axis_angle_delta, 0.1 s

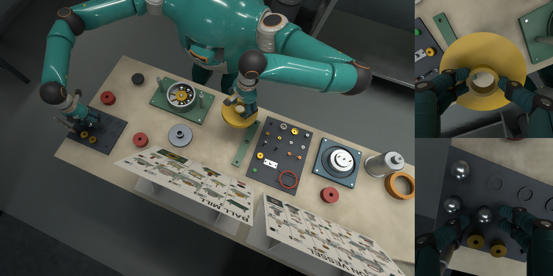R 594 -322 40, -1 0 -100, -38 92 0, 39, tips 0 -29 146, 12 28 147, -12 27 147. L 361 228 184, 0 0 -100, -50 -87 0, 36, tips 0 27 145, 12 -26 146, -12 -27 146. Base. Camera 756 271 917, -31 -13 -94, -39 92 0

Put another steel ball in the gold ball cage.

right position: 0.0 0.0 -1.0; rotation: -0.09 -0.93 0.35 0.2; gripper: 3.9; thumb: 0.0 0.0 0.0; index: 0.0 0.0 0.0; middle: 0.0 0.0 0.0
left position: 0.0 0.0 0.1; gripper: 2.2; thumb: 0.0 -2.4 -0.9; index: 0.0 2.0 -0.7; middle: 0.0 2.0 -0.7
base: 0.0 0.0 0.0
